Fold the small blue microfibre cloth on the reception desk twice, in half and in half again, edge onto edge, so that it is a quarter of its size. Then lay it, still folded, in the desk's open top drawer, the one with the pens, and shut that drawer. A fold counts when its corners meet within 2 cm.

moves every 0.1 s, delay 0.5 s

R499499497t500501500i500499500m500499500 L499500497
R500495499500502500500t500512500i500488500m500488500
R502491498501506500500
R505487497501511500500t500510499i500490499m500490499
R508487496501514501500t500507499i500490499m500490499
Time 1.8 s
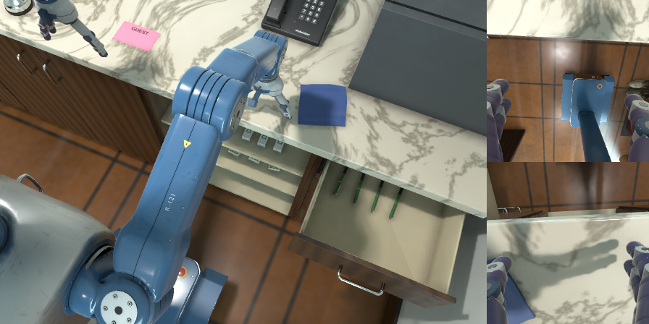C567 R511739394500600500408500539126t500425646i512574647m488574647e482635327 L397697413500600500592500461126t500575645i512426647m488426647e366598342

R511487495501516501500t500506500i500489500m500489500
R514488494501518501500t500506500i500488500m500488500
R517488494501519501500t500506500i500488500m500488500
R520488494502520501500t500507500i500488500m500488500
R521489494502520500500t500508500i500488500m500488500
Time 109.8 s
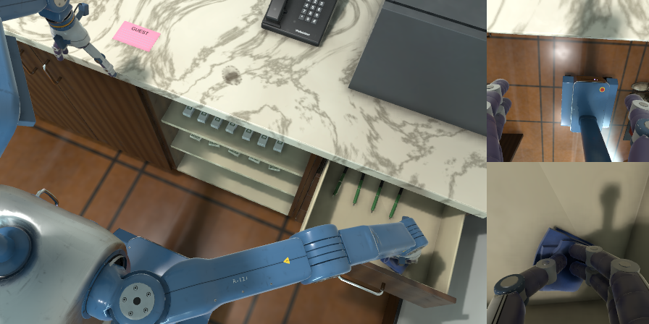C567 R609795304524597499594476477002t500490645i512510647m488509647e531691281 L396717413500600500592500461126t500575645i512426647m488426647e367618342

R504497488502520495500m500501500
R506497487502520494500t500498501m500502500
R507497486501519493500
R509497485499518491500
R510497483497517489500t500499501m500503501
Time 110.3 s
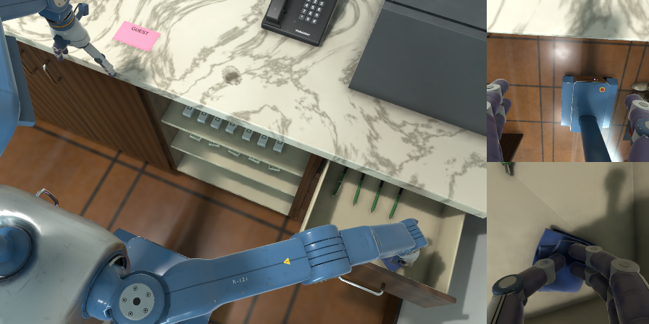C567 R608796305523597500582481446003t500488645i512509646m488508646e531690280 L396717412500600500592500461126t500575645i512426647m488426647e367618342

R510497483496516488500
R508497485496513490500t500500501
R503497488497509493500m500502501
R498496492
R496491495m500501501
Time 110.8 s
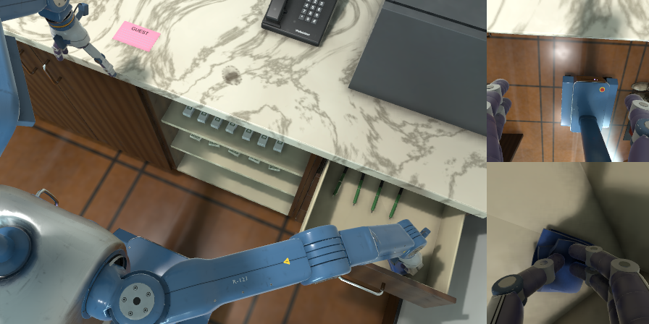C567 R614795300534594493558474423004t500488646i512509646m488509646e531691280 L396717412500600500592500461126t500575645i512426647m488426647e367618342

R495485496499500500500
R490483498498497501500t500499500m500499500
R484483502497493501500
R477486505496489502500t500501499
R472488507496486504500
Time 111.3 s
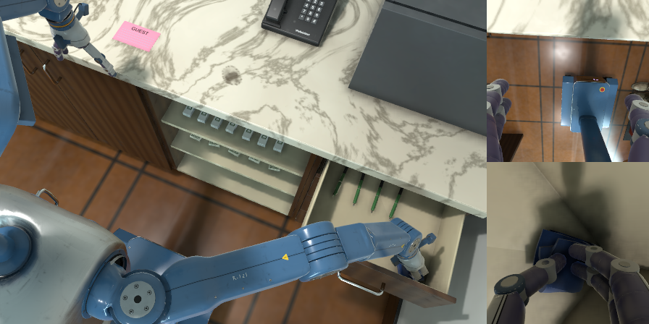C567 R618795296542589484542465416004t500489646i512509646m488511647e530693282 L396717413500600500592500461126t500575645i512426647m488426647e367618342

R470490508495484505500
R471491508495484505500
R471491509495484505500
R472491508495485504500
R476492505496488503500
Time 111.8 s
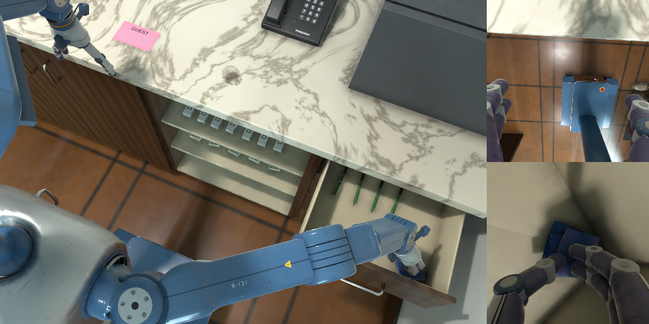C567 R612790299541590485553463424004t500489646i512509646m488510647e531683279 L396717412500600500592500461126t500575645i512426647m488426647e367618342

R482493501497491503500
R489495498
hold
hold
hold
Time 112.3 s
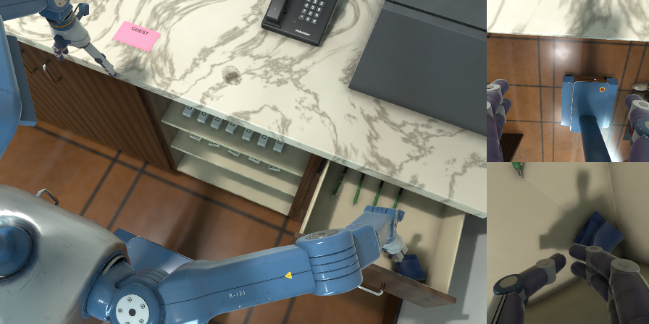C567 R599787306538592489575463445004t500489646i512509646m488510647e532674275 L396717413500600500592500461126t500575645i512426647m488426647e367618342

R501503490500497501500
R505511485499494502500
R508517481499492502500
R509517483499492502500
R510513486499494501500
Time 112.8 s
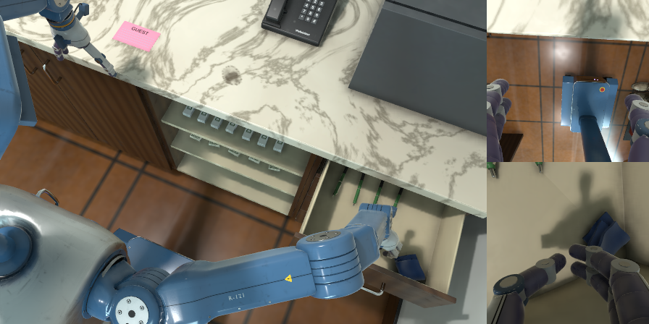C567 R596786308537593490579463450003t500489646i512509646m488510647e531672273 L397717412500600500592500461126t500575645i512426647m488426647e367618342

R509506493500496500500
R508501498501498499500
R508497502501500497500
R508496504502500496500
R509496504502500496500
